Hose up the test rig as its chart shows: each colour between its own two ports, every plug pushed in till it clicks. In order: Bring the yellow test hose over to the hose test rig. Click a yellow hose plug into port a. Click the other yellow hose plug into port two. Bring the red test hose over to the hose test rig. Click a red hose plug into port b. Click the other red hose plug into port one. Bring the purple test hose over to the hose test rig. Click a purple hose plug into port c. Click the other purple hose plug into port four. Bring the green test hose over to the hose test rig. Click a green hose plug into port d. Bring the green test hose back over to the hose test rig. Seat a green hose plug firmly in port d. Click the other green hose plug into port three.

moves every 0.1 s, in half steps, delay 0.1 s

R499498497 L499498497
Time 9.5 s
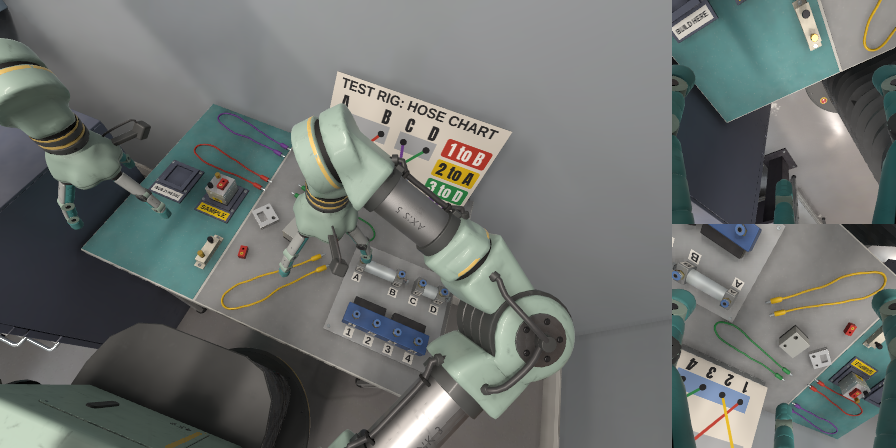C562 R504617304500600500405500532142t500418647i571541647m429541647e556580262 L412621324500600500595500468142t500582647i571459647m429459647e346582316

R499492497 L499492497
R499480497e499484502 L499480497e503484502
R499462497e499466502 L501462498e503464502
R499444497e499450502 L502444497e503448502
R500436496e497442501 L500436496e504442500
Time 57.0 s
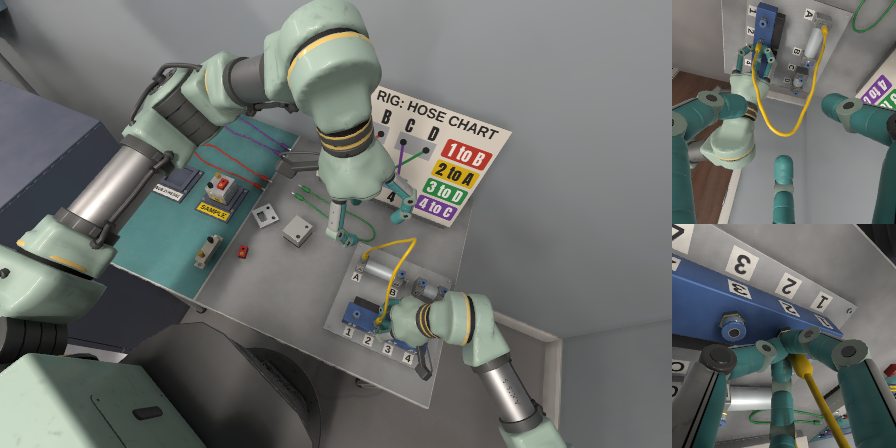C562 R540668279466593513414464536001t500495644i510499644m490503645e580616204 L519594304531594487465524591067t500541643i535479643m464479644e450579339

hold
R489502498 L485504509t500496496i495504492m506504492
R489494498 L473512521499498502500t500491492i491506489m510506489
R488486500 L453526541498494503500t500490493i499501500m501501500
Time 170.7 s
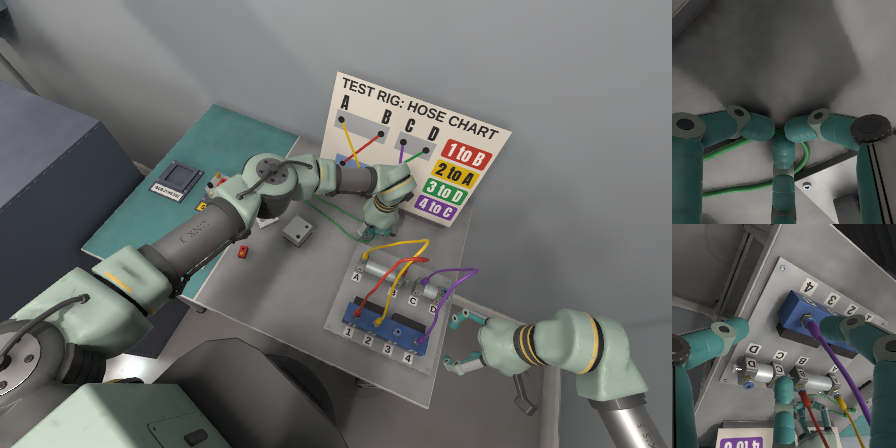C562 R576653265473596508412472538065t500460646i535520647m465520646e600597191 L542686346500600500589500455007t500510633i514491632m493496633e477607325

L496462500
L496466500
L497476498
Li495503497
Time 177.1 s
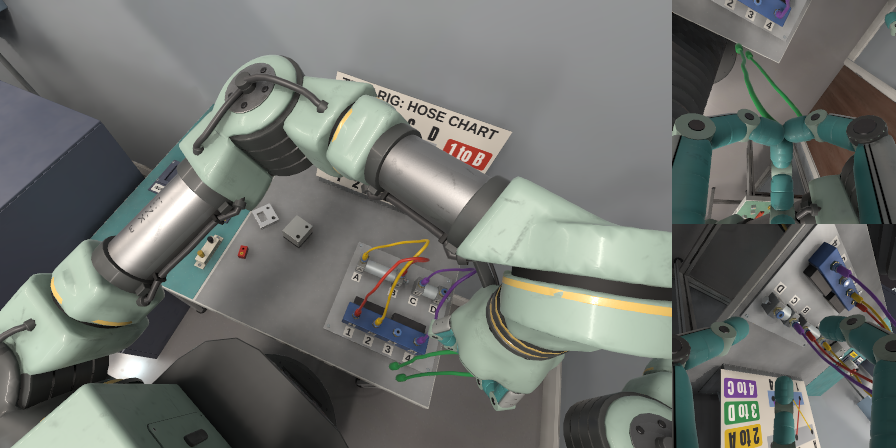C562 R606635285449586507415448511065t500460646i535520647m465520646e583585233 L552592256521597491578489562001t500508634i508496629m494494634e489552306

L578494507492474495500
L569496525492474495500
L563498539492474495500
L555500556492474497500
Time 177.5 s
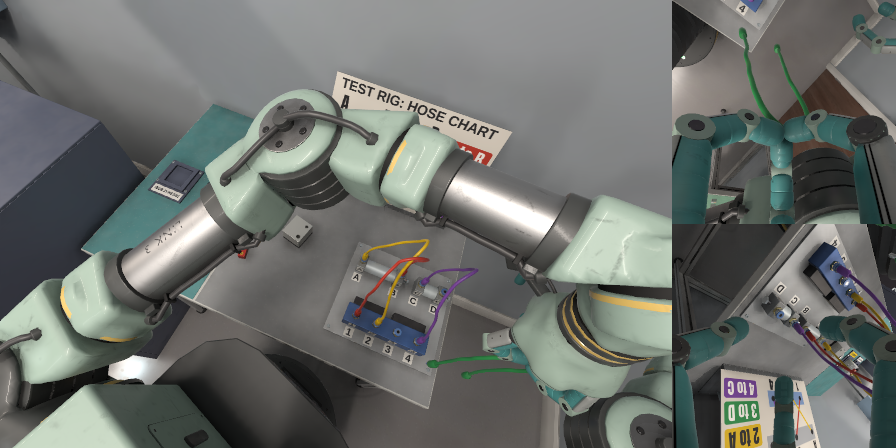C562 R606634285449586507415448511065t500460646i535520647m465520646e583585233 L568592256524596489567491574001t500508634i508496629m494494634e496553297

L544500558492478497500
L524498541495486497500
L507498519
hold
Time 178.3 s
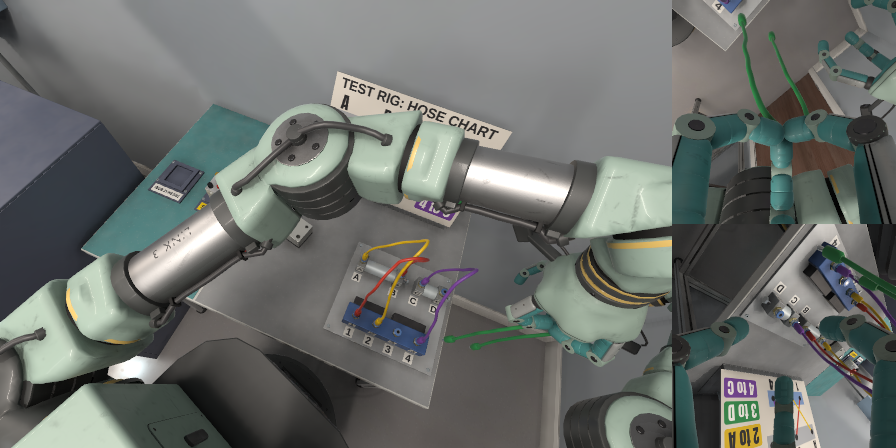C562 R606634285449586507415448511065t500460646i535520647m465520646e583585233 L578592266528595488556494583001t500508634i508496629m494494634e498556296

L514496568494484498500
R484502495 L518496592492480497500
R479508496 L514496587492480497500
R470516495 L510494577494484498500
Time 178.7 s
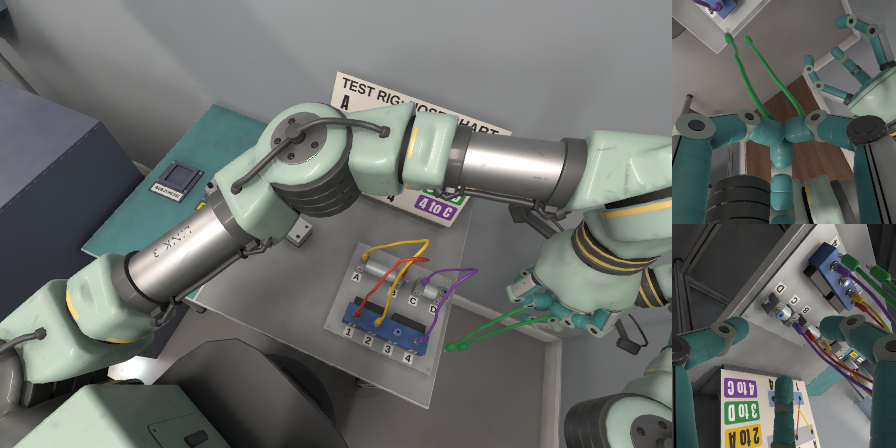C562 R606635285449586507415448511065t500460646i535520647m465520646e583585233 L580592275529595488549496587001t500508634i508496629m494494634e497557298

R465524495 L508496562496486500500
R460530496 L507498549496490500500
R461530499 L504498538497492498500
R464524501 L502498527498494499500
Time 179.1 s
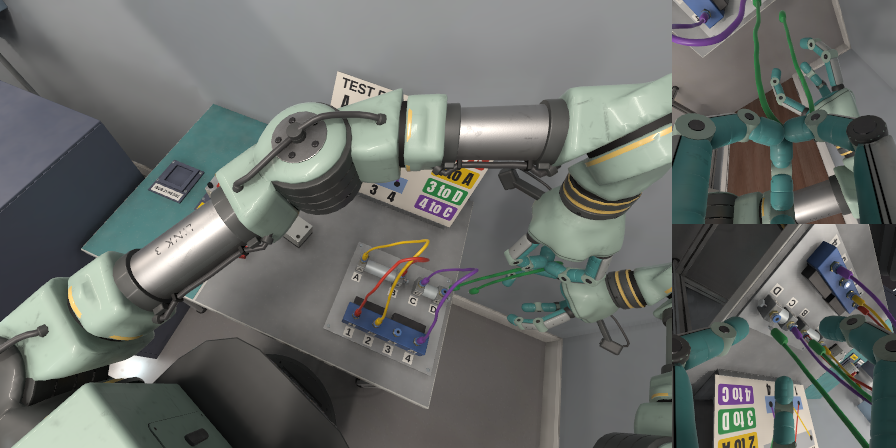C562 R602639285449586506415448511065t500460646i535520647m465520646e590587223 L583592288530594487541499591001t500508634i508496629m494494634e497557299

R473514502 L497498519
R484506499 L495498508500496500500
R492500497
hold
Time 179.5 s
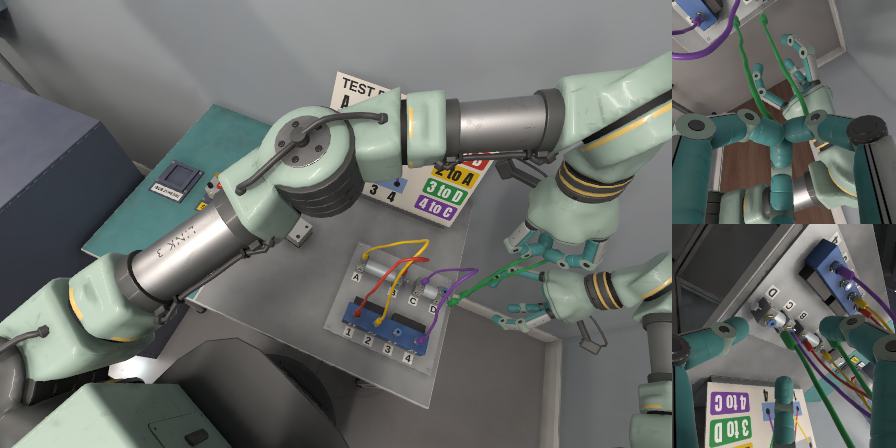C562 R597643285449586507415448511065t500460646i535520647m465520646e591590220 L584592292531594487538500592001t500508634i508496629m494494634e498558298

hold
hold
hold
hold
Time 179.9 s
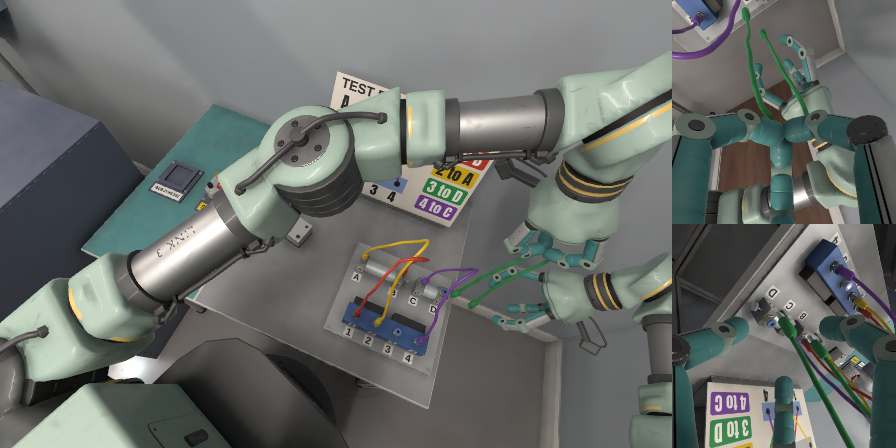C562 R597643285449586507415448511065t500460646i535520647m465520646e591590220 L584592292531594487538500593001t500508634i508496629m494494634e497558298

R492498497 L493498500
R490498496
hold
hold
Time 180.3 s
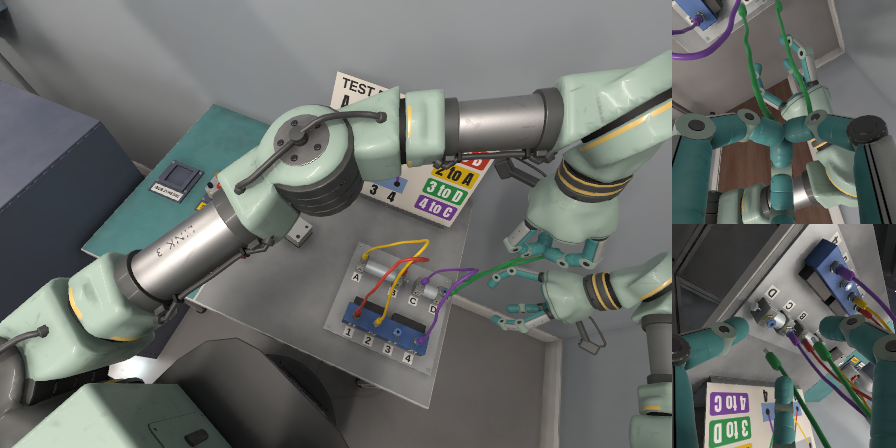C562 R597643285449586507415448511065t500460646i535520647m465520646e592590219 L584592292531594487538500593001t500508634i508496629m494494634e497558298

R495496497
hold
hold
hold
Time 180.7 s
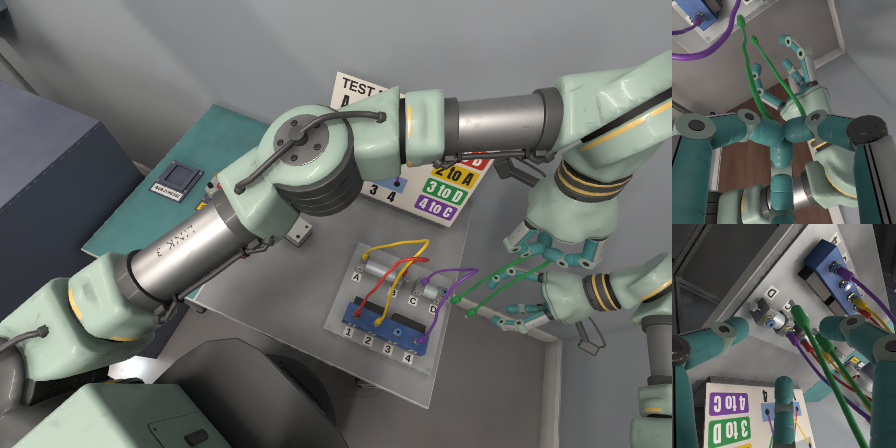C562 R597643285449586507415448511065t500460646i535520647m465520646e592590219 L584592292531594487538500593001t500508634i508496629m494494634e497558298

hold
hold
hold
hold
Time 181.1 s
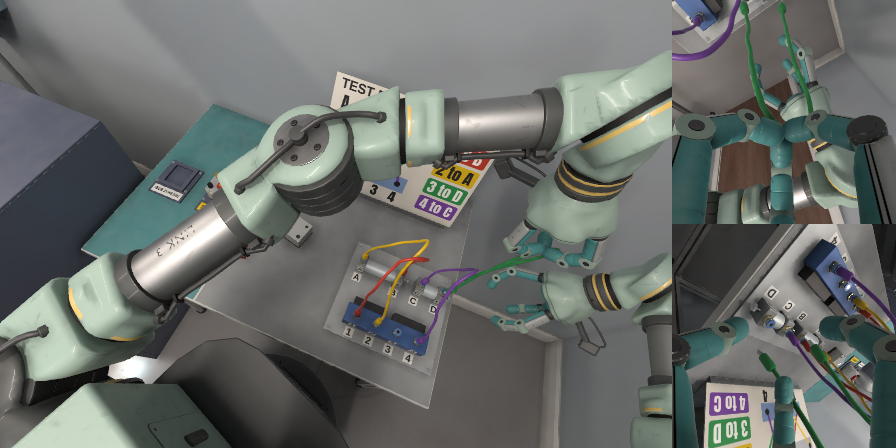C562 R597643285449586507415448511065t500460646i535520647m465520646e592590219 L584592292531594487538500593001t500508634i508496629m494494634e497558298

hold
L494498498
R497494501
R501492503
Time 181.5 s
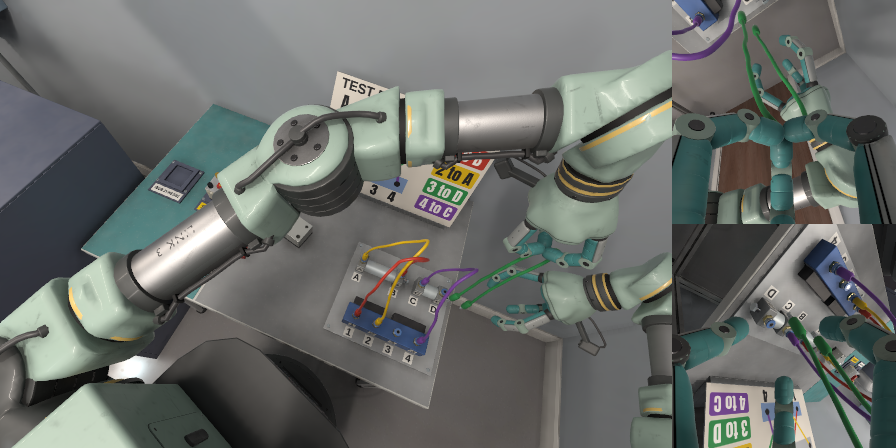C562 R597643285449586507415448511065t500460646i535520647m465520646e592590219 L584592292531594487538500593001t500508634i508496629m494494634e497558298

R508488505
R515484507
R513484506
R507486504
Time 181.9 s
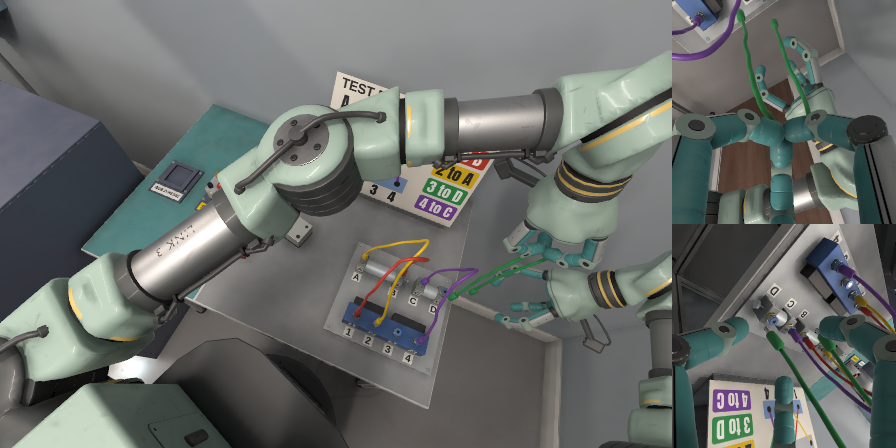C562 R599642286449586507415448511065t500460646i535520647m465520646e590589223 L584592292531594487538500593001t500508634i508496629m494494634e497558299

R500492500
hold
hold
hold
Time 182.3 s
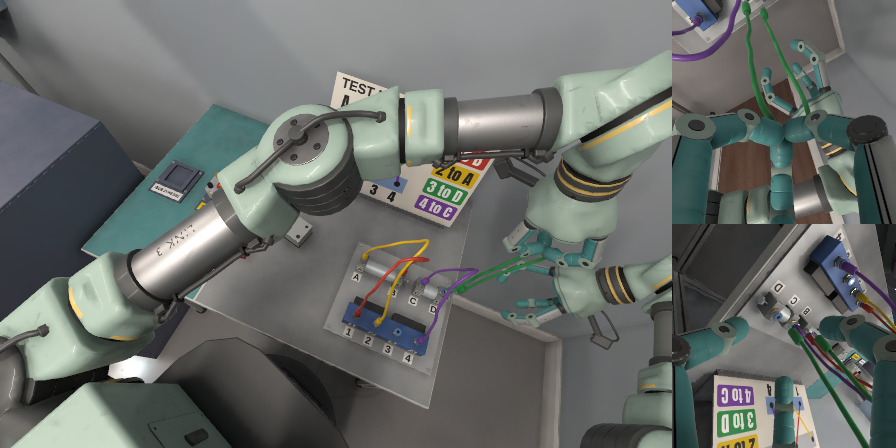C562 R601640287449586507415448511065t500460646i535520647m465520646e588588226 L583592292531594487538500593001t500508634i508496629m494494634e497558299

L494498498
hold
hold
hold
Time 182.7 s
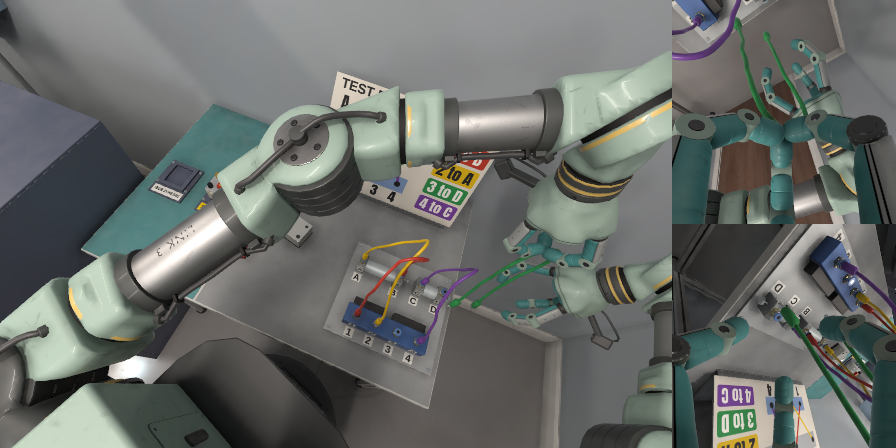C562 R601640287449586507415448511065t500460646i535520647m465520646e588588226 L584592292531594487538500593001t500508634i508496629m494494634e497558299

R492498495
hold
R492498495
hold
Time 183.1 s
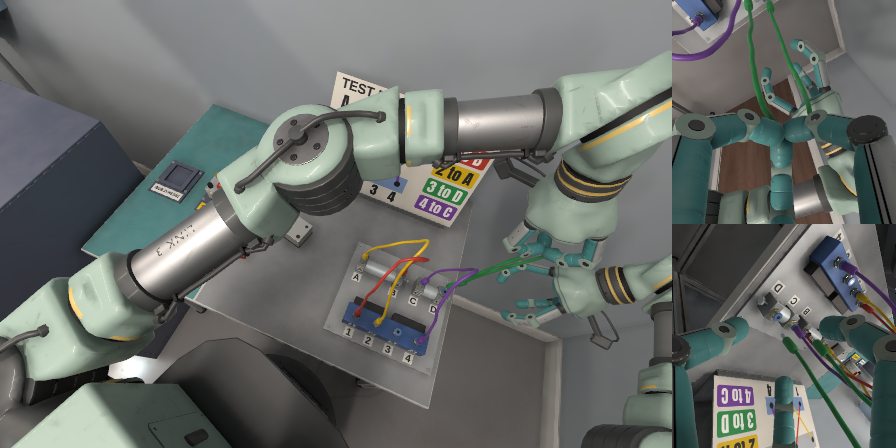C562 R601640287449586507415448511065t500460646i535520647m465520646e588588226 L583592292531594487538500593001t500508634i508496629m494494634e497558299

hold
hold
hold
hold
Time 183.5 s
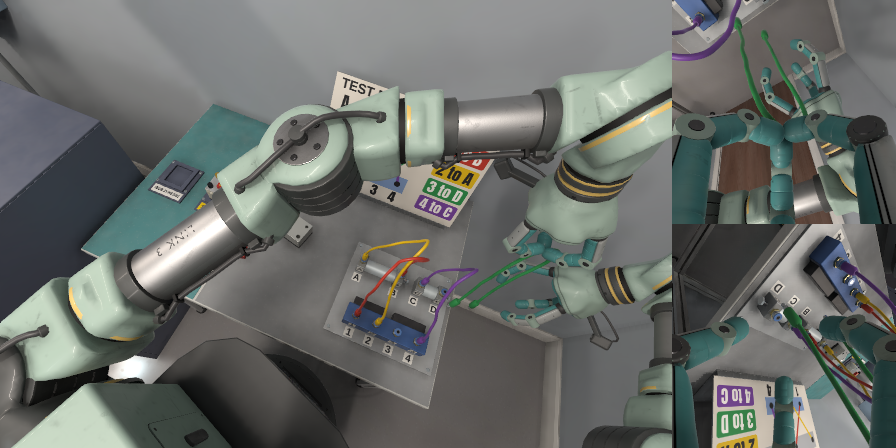C562 R601640287449586507415448511065t500460646i535520647m465520646e588588226 L583592292531594487538500593001t500508634i508496629m494494634e497558299

hold
hold
hold
hold
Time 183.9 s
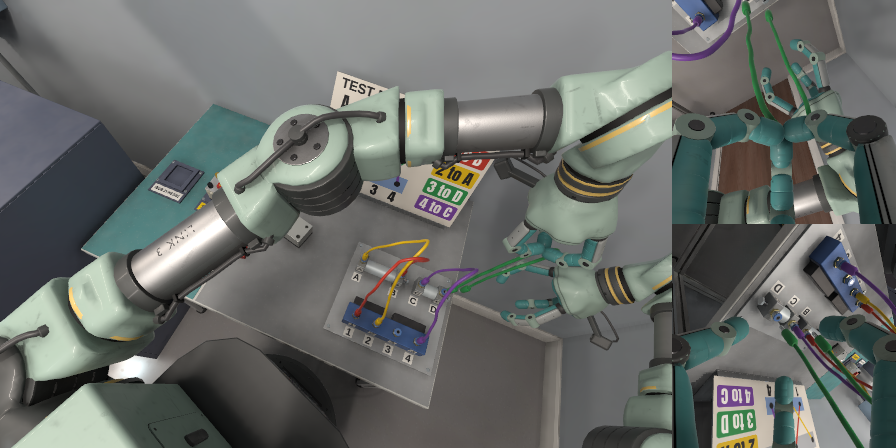C562 R601640287449586507415448511065t500460646i535520647m465520646e588588226 L583592292531594487538500593001t500508634i508496629m494494634e497558299

R490498496i499500500
R486500500t500501500i498499500m502499500
R477506507t500505500i493496499m507496499
R461516518498500499500t500501500i499499500m501499500
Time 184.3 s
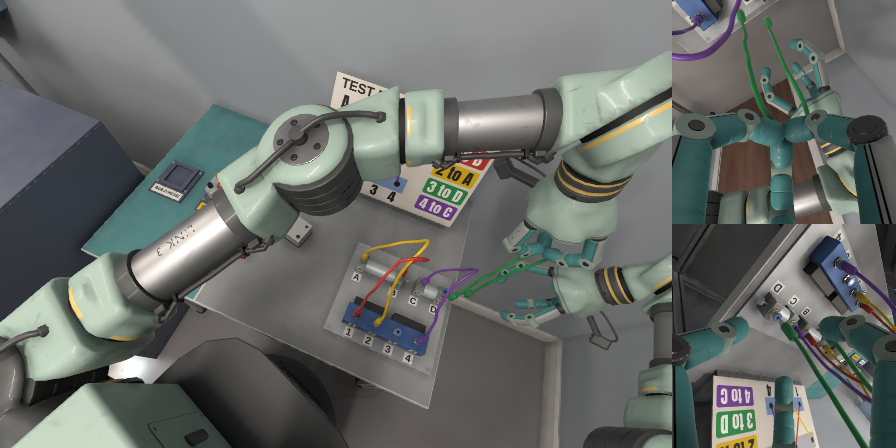C562 R600640287449586507415448511064t500460646i535520647m465520646e588588225 L583592292531594487538500593001t500508634i508496629m494494634e497558299

R448524526t500506499i493496498m507496498
R444532526t500501501i500500501m500500501
R448536522t500504499i495497499m505497499
R457540513t500499501i502501501m498501501
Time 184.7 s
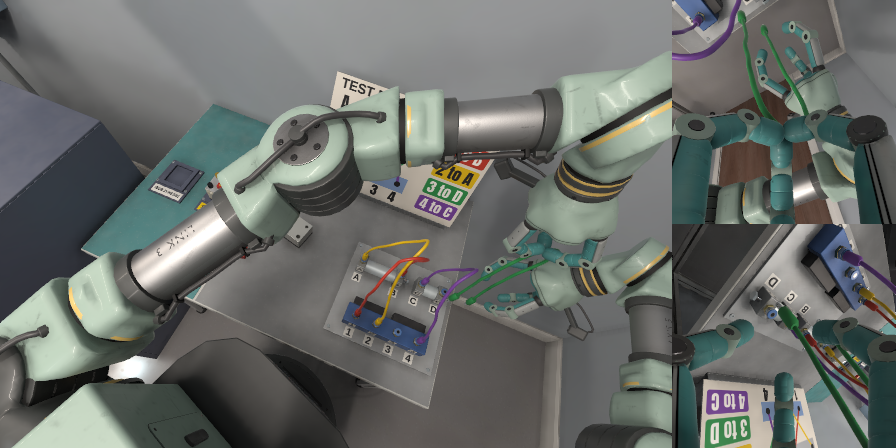C562 R593645291449586506415449511052t500465646i529517646m471517645e588591226 L583592292531594487538500593001t500508634i508496629m494494634e497558299

R465538506
R476530501
R482520498
L494498498
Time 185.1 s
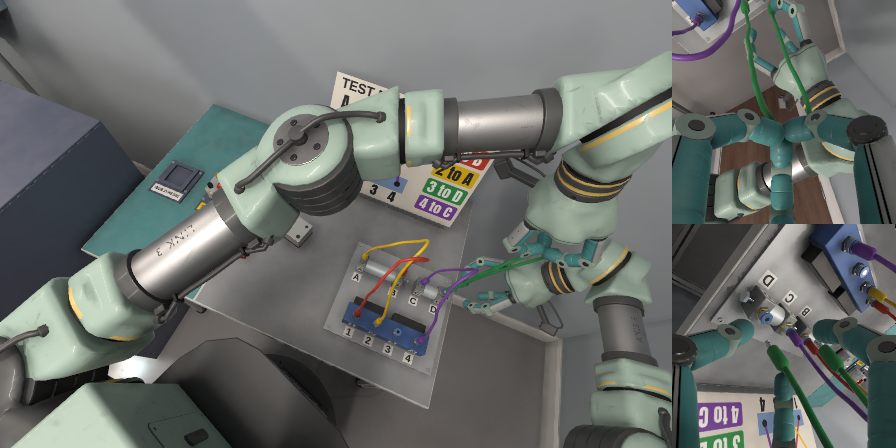C562 R587652293449586506415449511055t500464647i531517646m469518646e588596225 L583592292531594487538500593001t500508634i508496629m494494634e497558299

R492502497
hold
Rt500504500i497498500m503498500
Rt500504499i497498499
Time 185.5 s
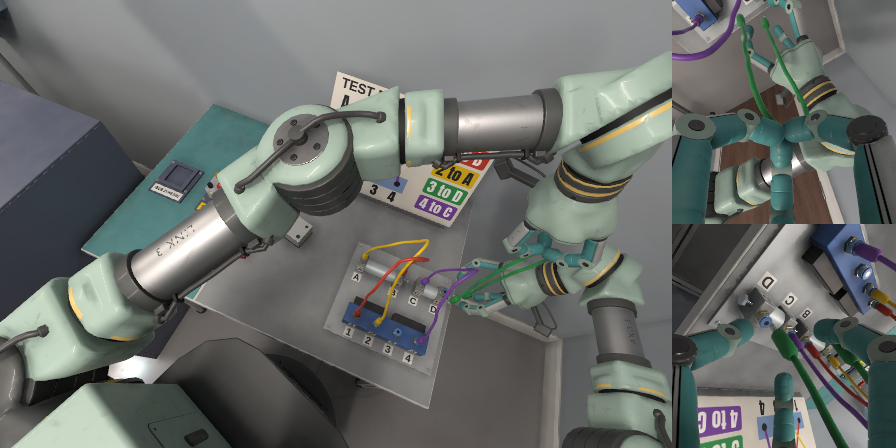C562 R587654293449586506415449511056t500464647i531518647m469518646e589597224 L583592292531594487538500593001t500508634i508496629m494494634e497558299

Rt500508498i491495498m509495498
Rt500502500i498499500m501499500
Rt500505499i494497499m506497499
Rt500501501i500500501m501500501
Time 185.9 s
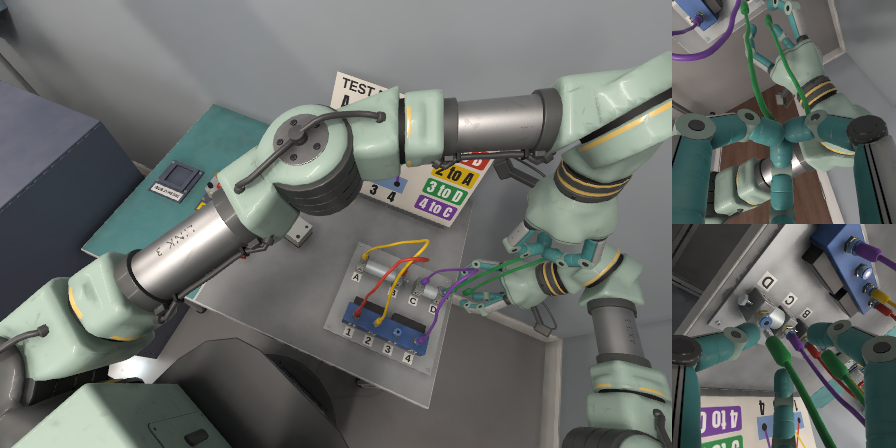C562 R587654293449586506415449511042t500470646i525514645m475514645e589597224 L583592292531594487538500593001t500508634i508496629m494494634e497558299

Rt500502500i497498500m503498500
Rt500507498i491495497m509495497
Rt500501500i499500500m501499500
Rt500504499i495497499m505497499
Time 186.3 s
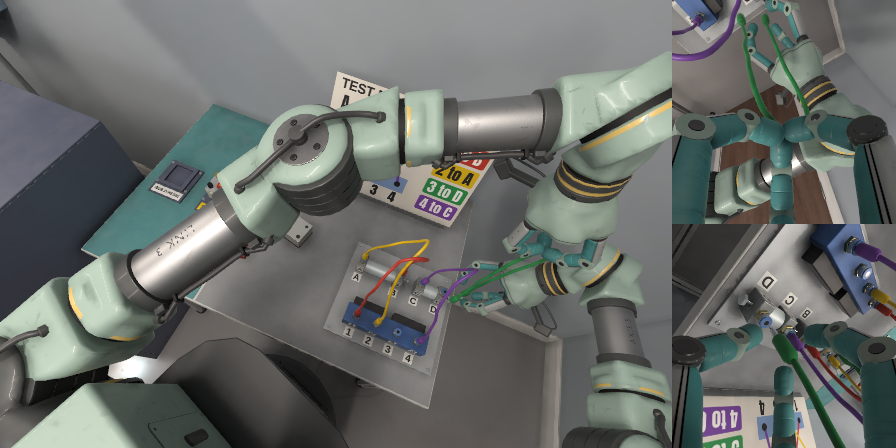C562 R587654293449586506415449511036t500473646i522513645m478513645e589597224 L583592292531594487538500593001t500508634i508496629m494494634e497558299

Rt500497502i503502502m497502502
Rt500503499i496497499m504498499
Rt500500501i502501501m498501501
Rt500503499i497498499m504498499
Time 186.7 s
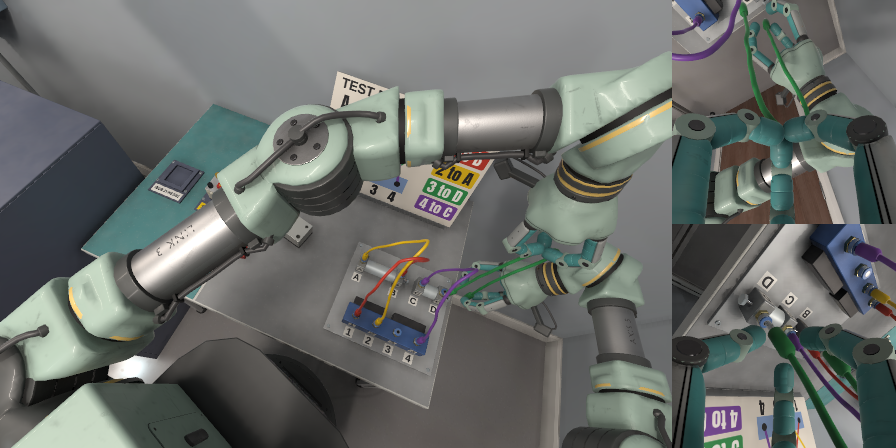C562 R587654293449586506415449511032t500474646i520512645m480511646e589597224 L583592292531594487538500593001t500508634i508496629m494494634e497558299

Rt500500501i500500501m500500501
Rt500501500m501499500
Rt500505499i494497498m506496498
Rt500500501i500500501m500500501
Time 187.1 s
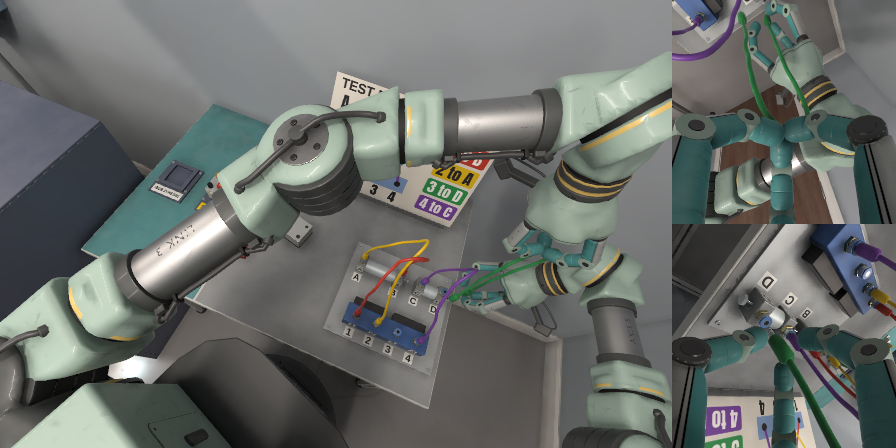C562 R586654293449586506415449511028t500476646i519511646m482511646e589597224 L583592292531594487538500593001t500508634i508496629m494494634e497558299

Rt500504499i494497498m506497498
Rt500498501i503502502m497502502
Rt500502500i501500501m499501501
Rt500502500i499499500m501499500
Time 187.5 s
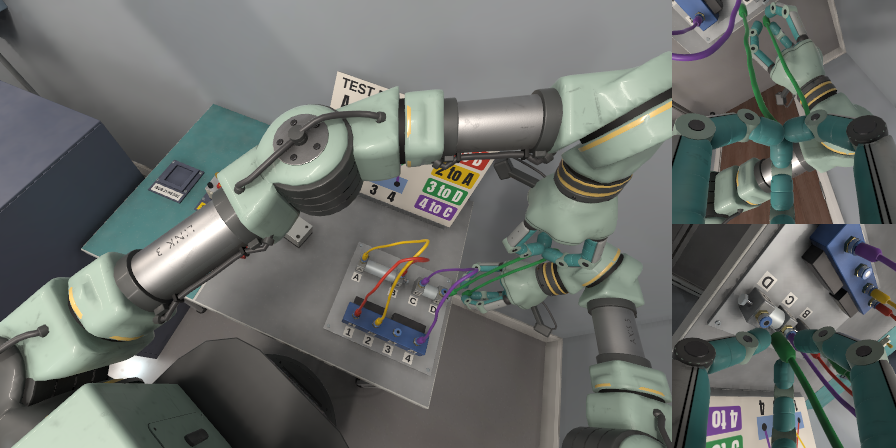C562 R587654293449586506415449511021t500479646i515509645m485508645e589597224 L583592292531594487538500593001t500508634i508496629m494494634e497558299

Rt500502501i500500501m499501501
Rt500502499i496498498m504498498
Rt500500501i501501501m498501501
hold
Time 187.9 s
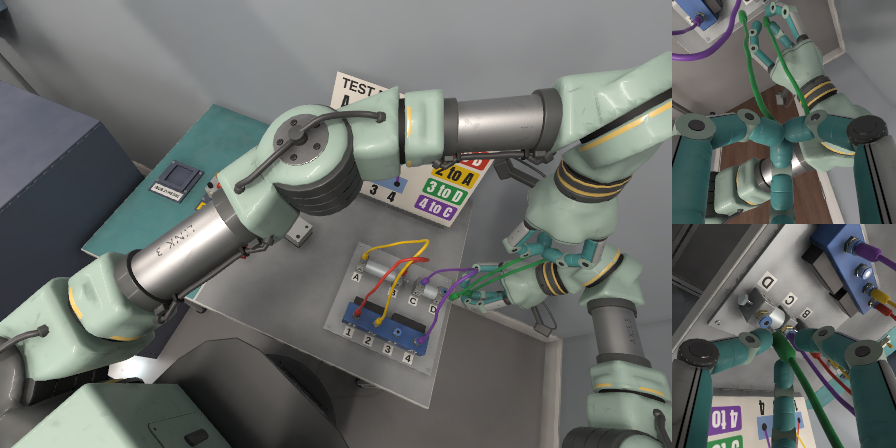C562 R587654293449586506415449511021t500481646i516509646m484509646e589597224 L583592292531594487538500593001t500508634i508496629m494494634e497558299

Rt500499501
hold
Rt500505500i496498500m503498500
Rt500506500m504498500
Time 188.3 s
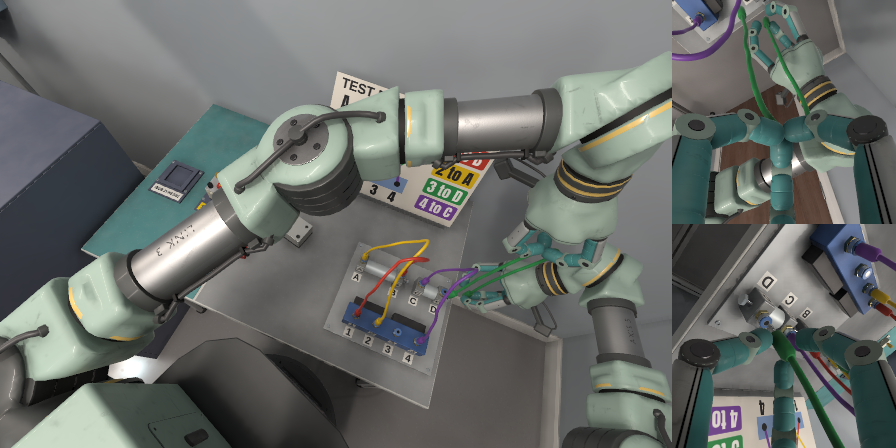C562 R587654293449586506415449511023t500480647i517510647m483510647e589597224 L583592292531594487538500593001t500508634i508496629m494494634e497558299

Rt500506500i495497500m504498500
Rt500506500i495497500m504498500
Rt500506500i495497500m504497500
R492498502499500497500t500504500i499499500m501500500 L494500498
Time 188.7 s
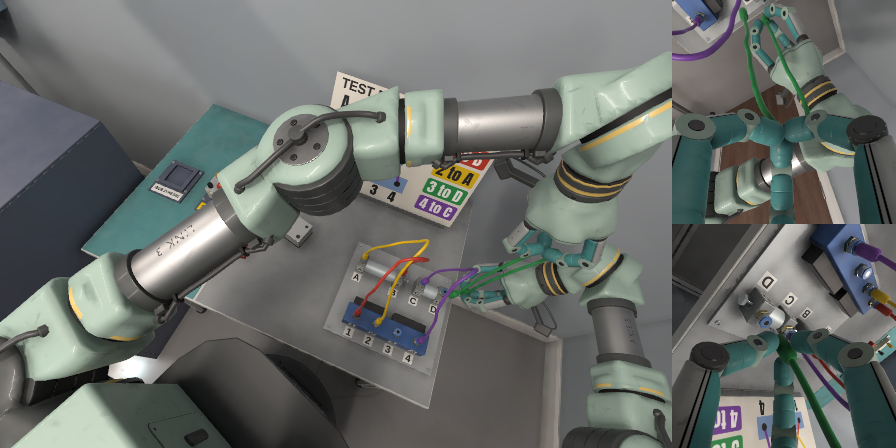C562 R587654293449586506415449511013t500487647i512507647m486508647e589597224 L583592292531594487538500593001t500508634i508496629m494494634e497558299

R490502505499500494500t500505497i493496496m507496496 L493504500
R485506509497500489500t500509494i487492491m513493492 L492510502
R481510512497500486500t500513492i482490488m518490489 L490518505
R477514514496500483500t500512493m517491490 L490526505
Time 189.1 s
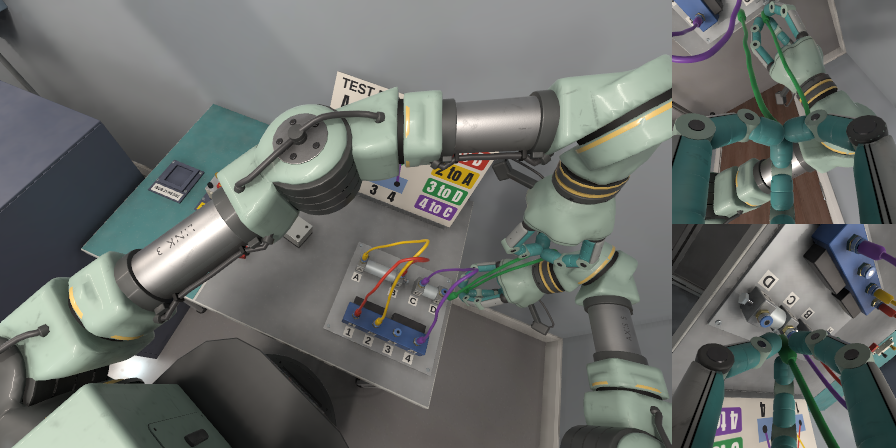C562 R586654294452587505413451512009t500489647i511506647m487507647e588597225 L583593292531594487538500593001t500508634i508496629m494494634e497558300

R477516514496500483500i484491490 L490532508
R478516512495500485500 L490534508
R479514511497500486500 L491534506
R483510508497500489500 L491534506
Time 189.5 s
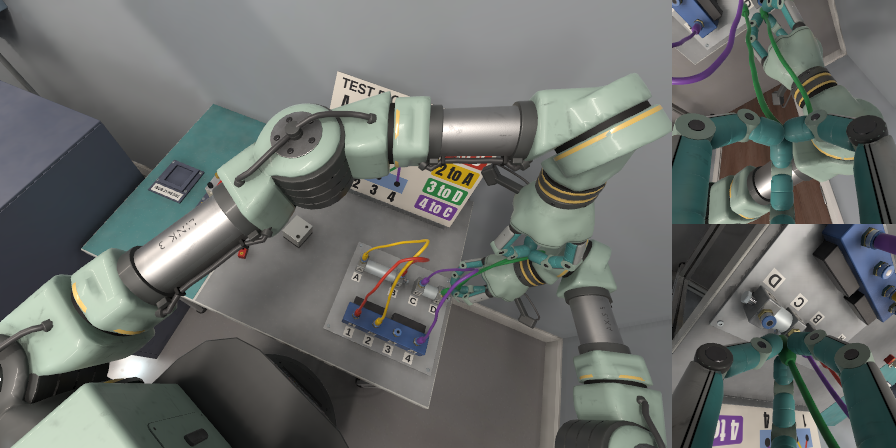C562 R583658297460592503409460513008t500490646i511506646m488507646e587597227 L582598294531594487538500593001t500508634i508496629m494494634e496562303

R488506504 L490530508
R494502501 L491528506
L492524505
L495518504
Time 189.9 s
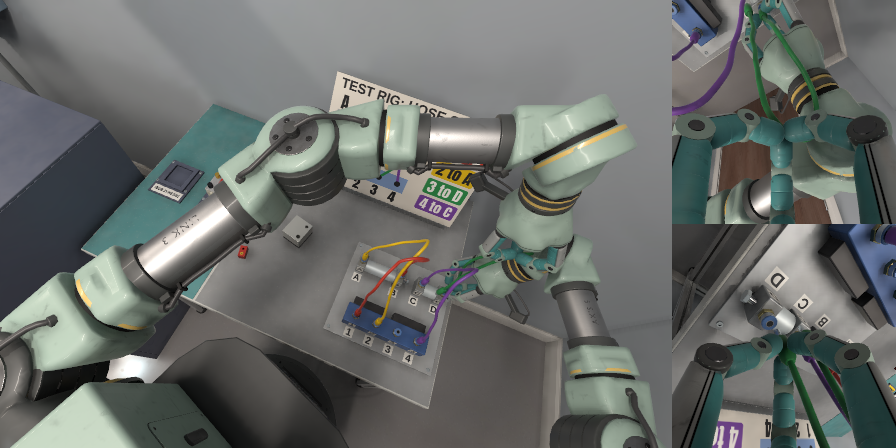C562 R581660298465594502407465513008t500490646i511506646m488507646e587597228 L582604295531594487538500593001t500508634i508496629m494494634e494566307

L494512501
Ri483492490
hold
hold
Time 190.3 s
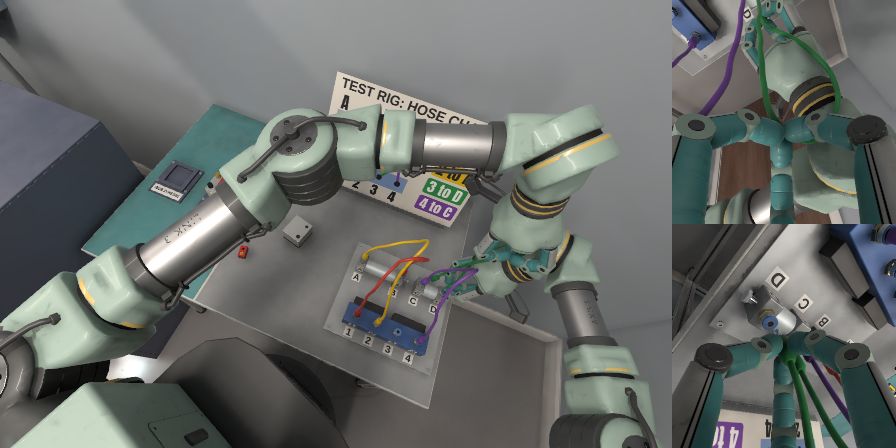C562 R581660298465594502407465513008t500490646i511506646m488507646e587598228 L581607296531594487538500593001t500508634i508496629m494494634e494568308

hold
hold
R498496499
R500496500
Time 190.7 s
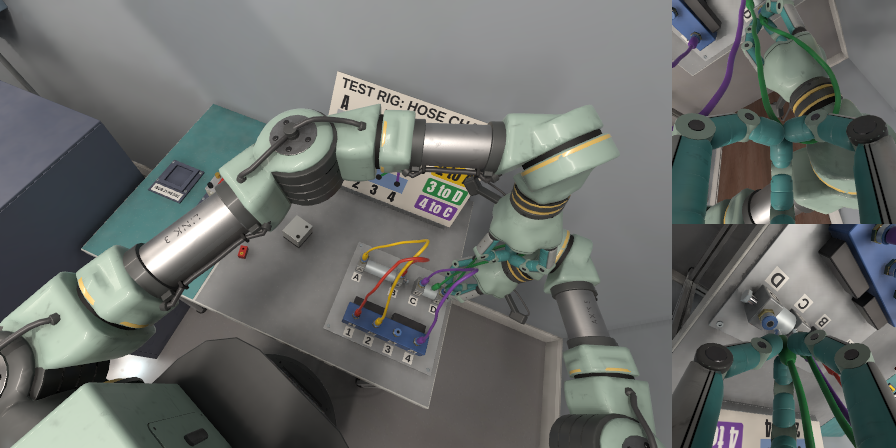C562 R581660298465593502407465513008t500490646i510506646m488507646e587598228 L581607296531594487538500593001t500508634i508496629m494494634e494568308

hold
hold
hold
R497496498499500497500
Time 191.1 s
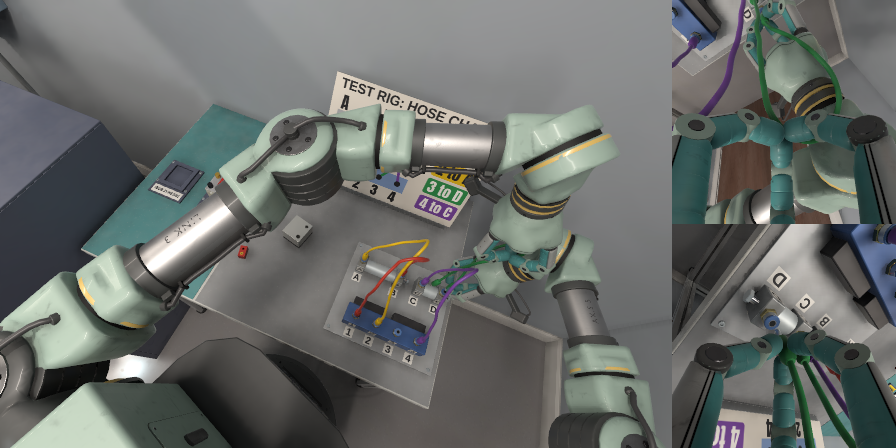C562 R582660299465593502407465513008t500490646i510506646m488507646e586597228 L581607296531594487538500593001t500508634i508496629m494494634e494568308

R497496498499500494500i483493490m518492490e494510510
R497498498500500493500e496506507
R495502497499500490500e497502501
R496504495501500487500
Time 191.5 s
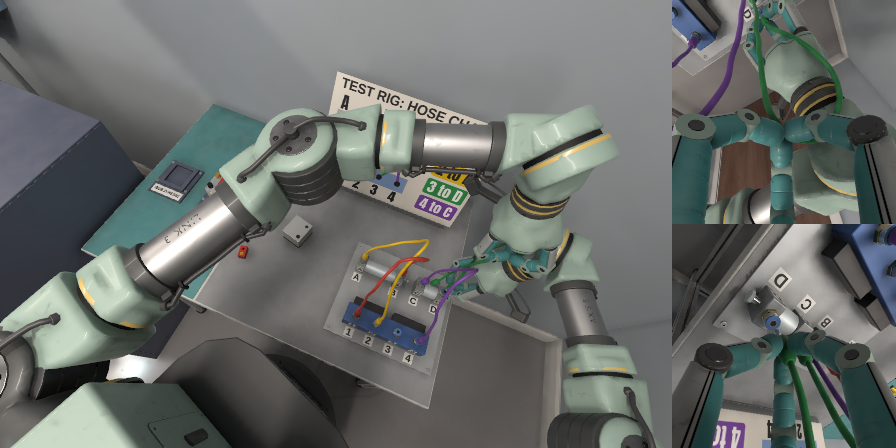C562 R582660298467594502407467513008t500490646i510506646m488507646e586598228 L581607296531594487538500593001t500508634i508496629m494494634e494568308

R496508495500500488500
R498510496
R497512498
R496514500
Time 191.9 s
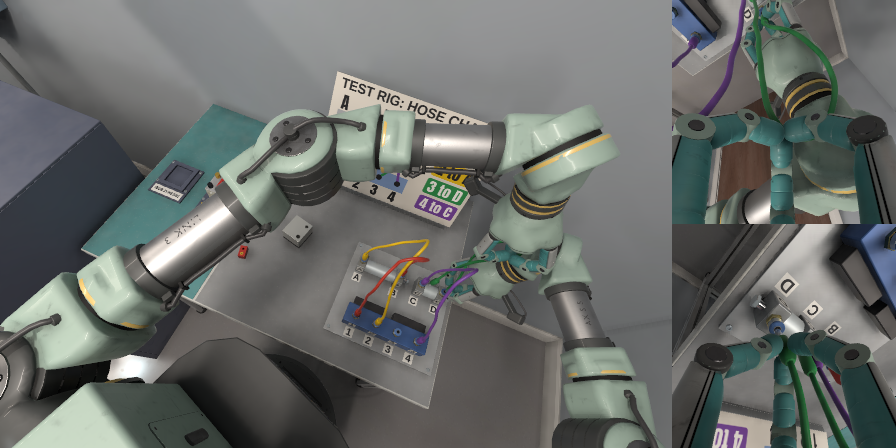C562 R582662298473596502405473513008t500490646i510506646m488507646e587598227 L581607296531594487538500593001t500508634i508496629m494494634e494568308

R494512501
R497510501
Rt500510495m518492490 L496498500
hold
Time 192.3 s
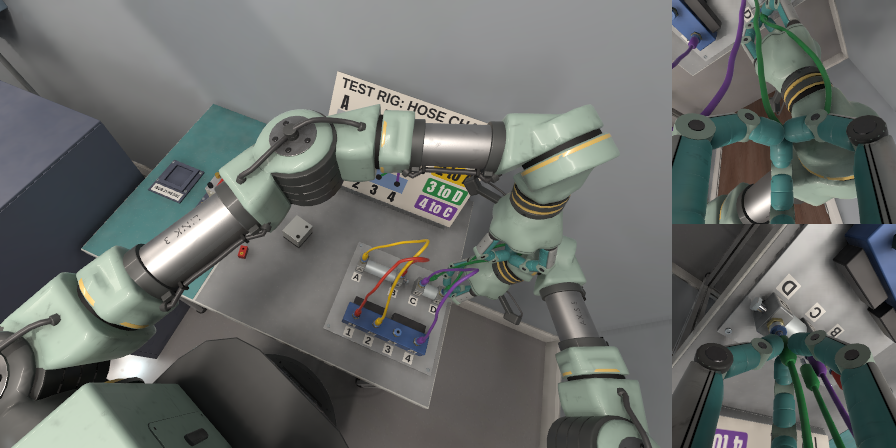C562 R582664298473596502405473513008t500491646i510507646m488507646e587599227 L581607296531594487538500593001t500508634i508496629m494494634e494568308

R497504498
hold
hold
R497504498
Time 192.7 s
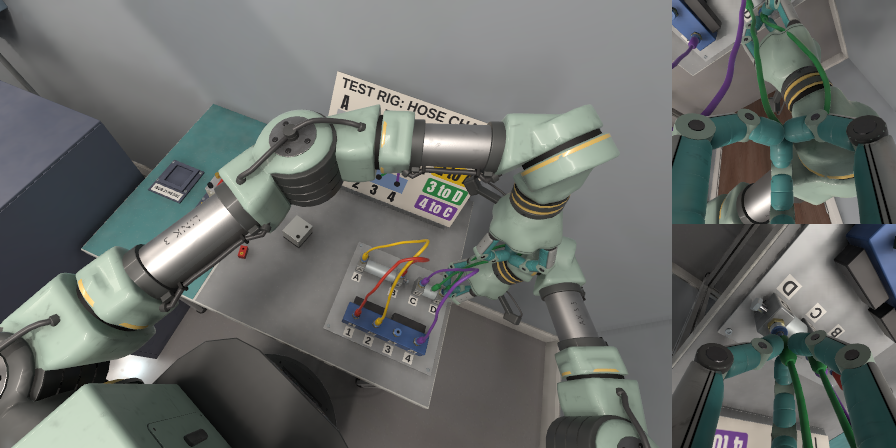C562 R582664298473596502405473513008t500491646i510507646m488507646e587599228 L581607296531594487538500593001t500508634i508496629m494494634e494568308

R497508498
R497512498
R497518498
R498524496
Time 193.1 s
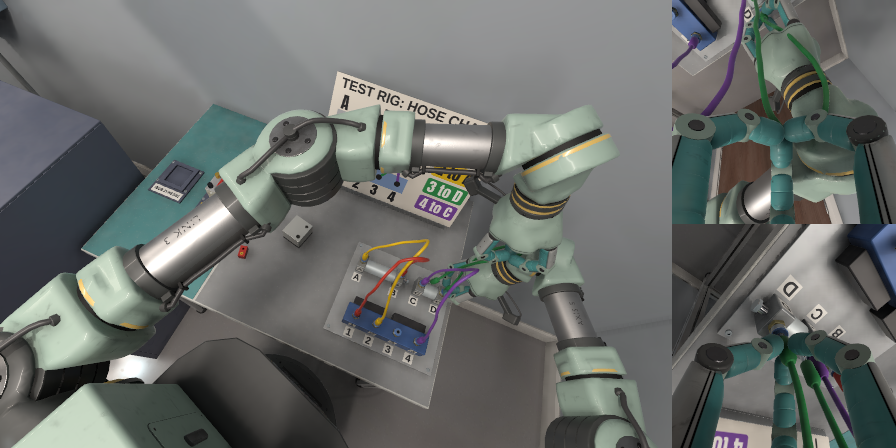C562 R582665298473596502405473513008t500491646i510507646m488508646e587600228 L581607296531594487538500593001t500508634i508496629m494494634e494568308

R498528496
R498528496
R497524498t500508496
R495522497t500510494i484489490m515489490
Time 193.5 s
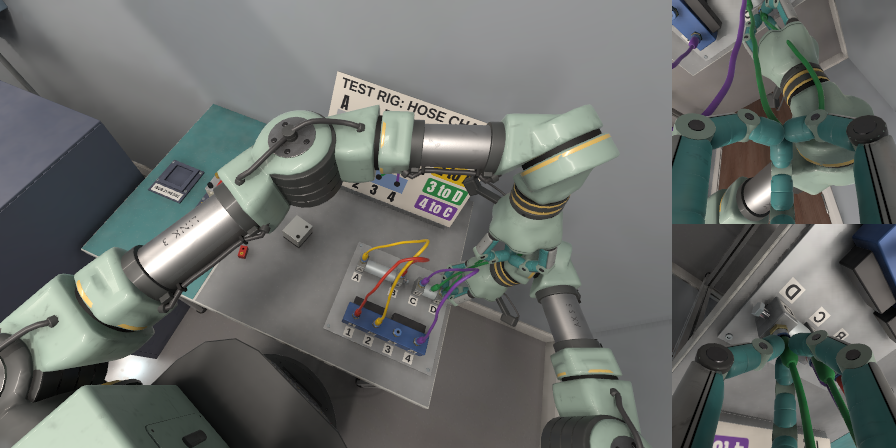C562 R582667298473596502405473513008t500492645i511507646m489508646e586601228 L581607296531594487538500593001t500508634i508496629m494494634e494568308

R495522497
hold
hold
hold
